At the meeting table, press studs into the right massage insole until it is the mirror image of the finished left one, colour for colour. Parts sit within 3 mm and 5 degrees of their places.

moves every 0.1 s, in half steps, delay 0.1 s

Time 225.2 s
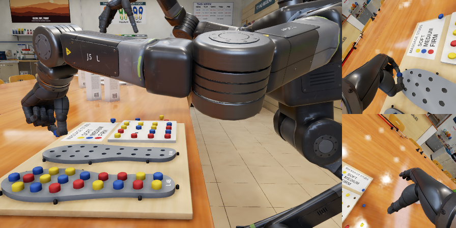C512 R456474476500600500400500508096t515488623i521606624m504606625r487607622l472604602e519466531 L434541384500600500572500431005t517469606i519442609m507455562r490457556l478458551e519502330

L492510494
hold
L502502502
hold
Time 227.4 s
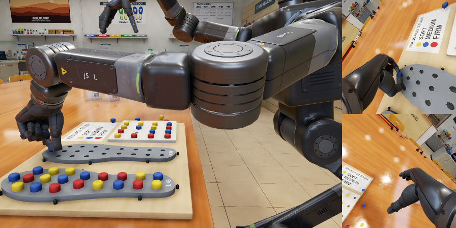C512 R456474476500600500400500508096t515488623i521606624m504606625r487607622l472604602e519466531 L432549383500600500573500431005t517469607i519443609m507455562r490457556l478458551e518505332

L500506500
L502504500
hold
hold
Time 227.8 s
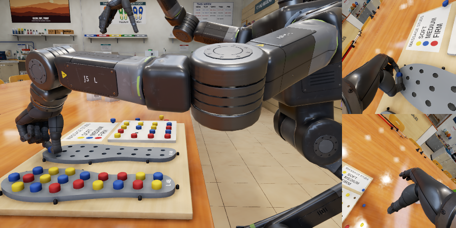C512 R456474476500600500400500508096t515488623i521606624m504606625r487607622l472604602e519466531 L432550383500600500573500431005t517469607i519443608m507455562r490457556l478458551e518506332

L502502502t500498498
L502500502t500499499i501507496
L502498502t500500499i501506497m500500501r500500501
L504494500t500500499m500500502r500500502l501501501
L504490502t500500499i500505498m500500503l501501502
L504488500t500500499i500504498m500500503r500501502l501501502
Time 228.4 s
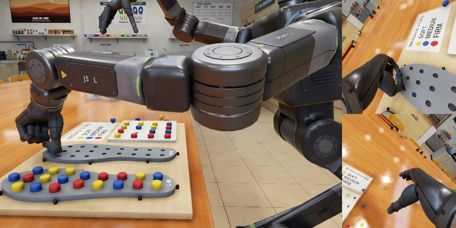C512 R456474476500600500400500508096t515488623i521606624m504606625r487607622l472604602e519466531 L432550383500600500573500431006t517470607i519443608m507455563r490458556l478458551e518506332

L502488502m500501503r500501502l500501502
L502490500i501503498m500501503r500501502l500501502
Lr500500502
Lm500500502r500500502l501500502
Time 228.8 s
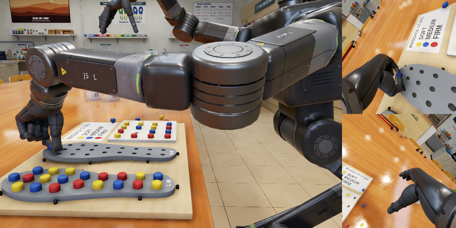C512 R456474476500600500400500508096t515488623i521606624m504606625r487607622l472604602e519466531 L432549383500600500573500431006t517471607i519444608m507456567r490459559l478460554e518505332

hold
hold
Lt500497499i500505498m500500501
L502500502t500494498i501508496m500500499r500500499l500500499
L502502502t501491496i502510494m500500497r500500497l500500498
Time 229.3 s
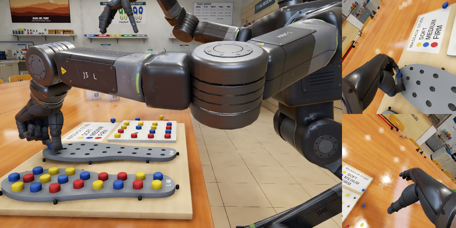C512 R456474476500600500400500508096t515488623i521606624m504606625r487607622l472604602e519466531 L432549383500600500573500431006t517471607i519444608m507456569r490459561l479460556e518505332

L502506500i502511493
L504508500t501493496i502511493m500500497r500499497l500499498
L504508502m500500497l500499498
L504506502m500499498r500499498
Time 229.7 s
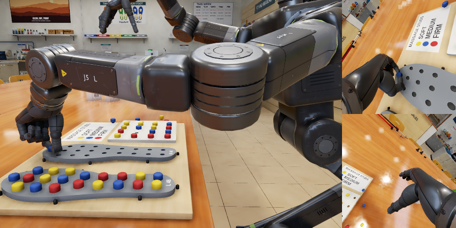C512 R456474476500600500400500508096t515488623i521606624m504606625r487607622l472604602e519466531 L432550383500600500573500431004t518469607i518443609m507456566r490458558l479460553e518506332

L504508502
Lt500494496m500499499l500499499
hold
hold
L504504502t500497498i501506497e498494500
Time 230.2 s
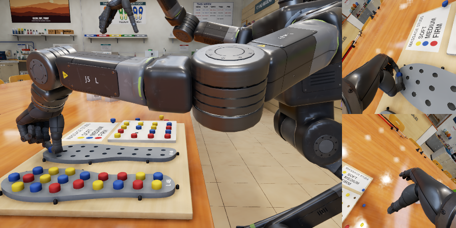C512 R456474476500600500400500508096t515488623i521606624m504606625r487607622l472604602e519466531 L432550383499600500573500431005t518469607i518442608m507455563r490457557l478458551e519506332

L504500502t500500501i500501500l500501500
L504498502t500501500i500499500
L502496502t500502500i500498500
L502496502t500503501i500498500
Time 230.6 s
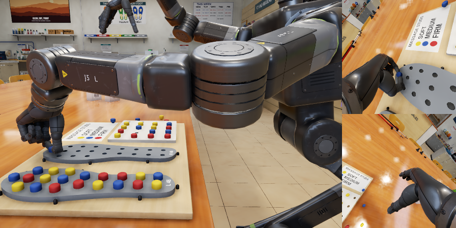C512 R456474476500600500400500508096t515488623i521606624m504606625r487607622l472604602e519466531 L433550383500600500573500431006t518469607i518441609m507455563r490457557l478459551e519505331

L502494502t500504501i500497500
L502492502t500506500i499493499m500501504r500501502l501500501
L502490500i499495499m500500506r500503504l501501505
L502484500t500500498m500500506r500502506l501502505
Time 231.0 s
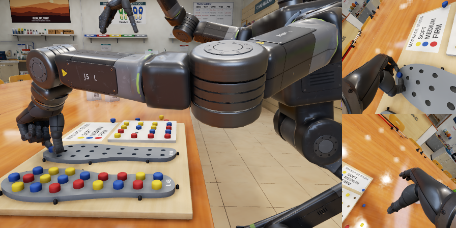C512 R456474476500600500400500508096t515488623i521606624m504606625r487607622l472604602e519466531 L432550383500600500573500431014t518475608i518436608m507456565r490458558l478459552e518505332

L502478500t500496499m500500506r500500504l501502504
L502474502m500501505r500501503l501501503
L502474502r500500502l500500502
L504478502r500500502l500500502
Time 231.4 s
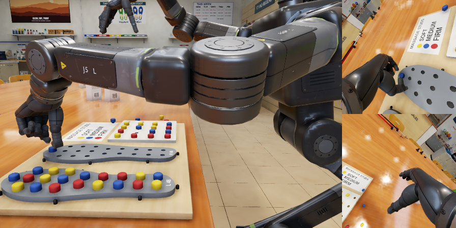C512 R456474476500600500400500508096t515488623i521606624m504606625r487607622l472604602e519466531 L432546383500600500573500431012t518473607i517434608m507456573r490460563l479461557e518503331

L504480502r500500502
L502486502m500500501r500500502l500500501
L500490502
hold
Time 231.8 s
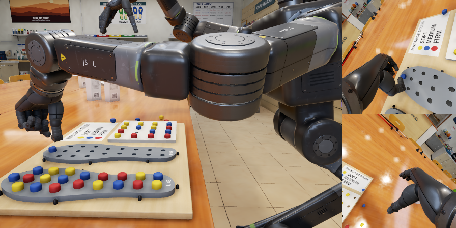C512 R456474476500600500400500508096t515488623i521606624m504606625r487607622l472604602e519466531 L433543383500600500573500431011t518472607i517434608m507457574r490460566l479461559e518502331

hold
hold
L508496506
L516496512
L532496524
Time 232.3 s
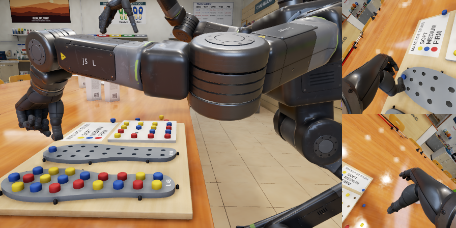C512 R456474476500600500400500508096t515488623i521606624m504606625r487607622l472604602e519466531 L433543384500600500573500431011t518472607i517434608m507457574r490460566l479461559e518502331

L546498538
L558496551
L564496557
L571496563
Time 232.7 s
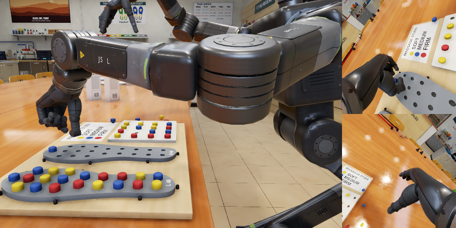C512 R456474476500600500400500508096t515488623i521606624m504606625r487607622l472604602e519466531 L442543391500600500573500431011t518472607i517434608m507457574r490460566l479461559e520503329

L575500565
L577500565e506500494
L573500563
L562506553
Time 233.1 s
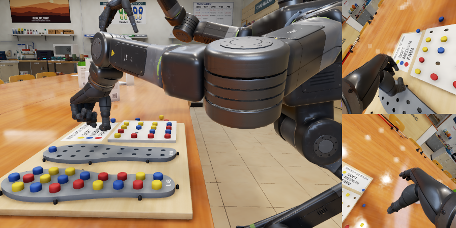C512 R456474476500600500400500508096t515488623i521606624m504606625r487607622l472604602e519466531 L456543403500600500573500431011t518472607i517434608m507457574r490460566l479461559e522504327

L548516538
L528522522
L512520510
L502510502
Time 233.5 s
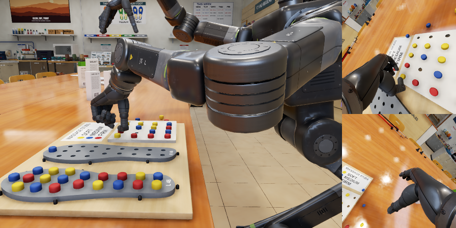C512 R456474476500600500400500508096t515488623i521606624m504606625r487607622l472604602e519466531 L464546410500600499573500431011t518472607i517434608m507457574r490460566l479461559e523505327

hold
hold
L502502498
L504506496
L506510496
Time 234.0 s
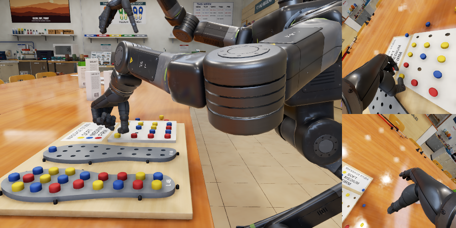C512 R456474476500600500400500508096t515488623i521606624m504606625r487607622l472604602e519466531 L464547410500600500573500431011t518472607i517434608m507457574r490460566l479461559e523506327

L508510498
L506510498
L504510500
L502508500
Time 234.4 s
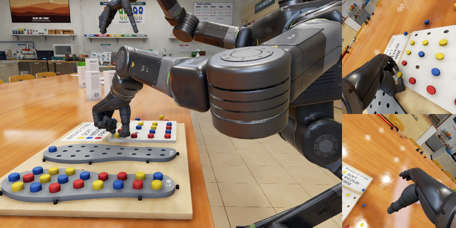C512 R456474476500600500400500508096t515488623i521606624m504606625r487607622l472604602e519466531 L464550409500600500573500431011t518472607i517434608m507457574r490460566l479461559e524507326

hold
L502502500
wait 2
Lt500495500i501504501
hold
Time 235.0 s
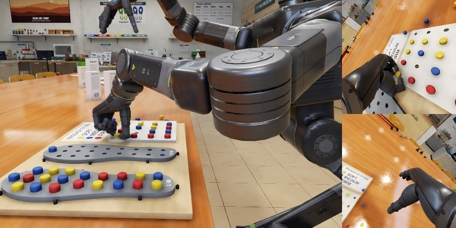C512 R456474476500600500400500508096t515488623i521606624m504606625r487607622l472604602e519466531 L464551409500600500573500431011t518472607i517434607m507457574r490460566l479461559e524507326

Li500504501
Li500505500
L502502500t500501500i499500500
Lt500500499i500502499m500500499r500500499
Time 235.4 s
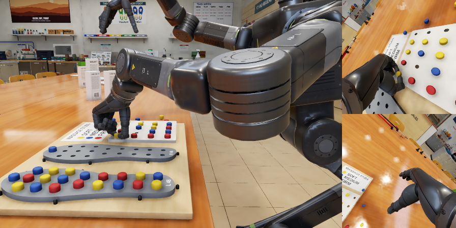C512 R456474476500600500400500508096t515488623i521606624m504606625r487607622l472604602e519466531 L464551409500600500573500431005t518468607i518439608m507457574r490460566l479461559e524507326

Lt501497498i501504498m500500497r500500497l500500498
Lt500494497i501506497l501500497
L502498500m500500497r500500497
L504492500t500493498i501507498m500500497r500500497l501499497
L502486500m500500497r500500497
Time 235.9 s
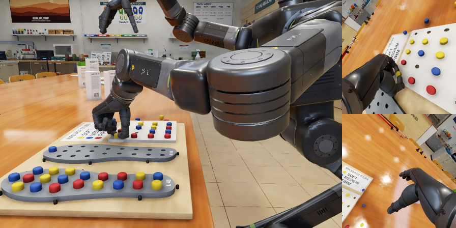C512 R456474476500600500400500508096t515488623i521606624m504606625r487607622l472604602e519466531 L464551409500600500573500431004t518467605i518440607m507457571r490460563l479461557e524507326

L502478502t501493497i501508497m500500497r500500497l500500498
L500472502m500500497r500500497l500500498
L498466500
L488466492m500500497r500499498l500499498
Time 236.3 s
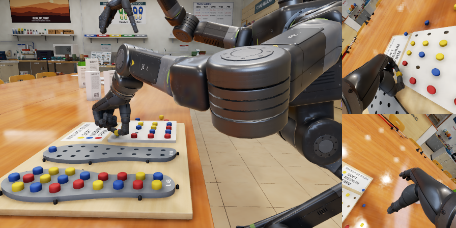C512 R456474476500600500400500508096t515488623i521606624m504606625r487607622l472604602e519466531 L464548409500600500573500431004t518467606i518440608m507457567r490460559l479461554e524506326

L474470482
L454476466
L440484455m500499498r499499499l500499499
L432492447
